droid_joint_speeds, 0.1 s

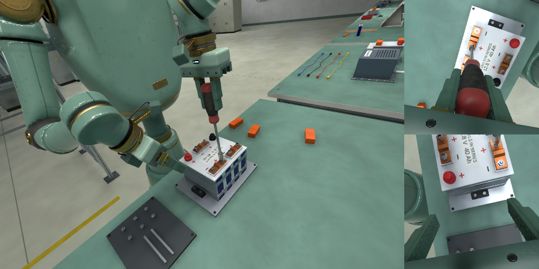R joints 5 19 -8 113 96 -127 -19, 346 -170 200, 1 50 -86, 100 -1 0, 94. L joints 96 4 -108 92 -115 85 158, 402 -36 310, 7 0 -100, -99 -8 -7, 29. Torso joints 526. Base. Camera 680 -335 504, -61 55 -57, 73 66 -15

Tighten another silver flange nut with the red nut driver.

[0.00, 0.00, 0.00, 0.00, 0.00, 0.00, 0.00, 0.14, 0.00, 0.00, 0.00, 0.00, 0.00, 0.00, 0.00, 0.82, 0.000, 0.000, 0.000, 0.00]
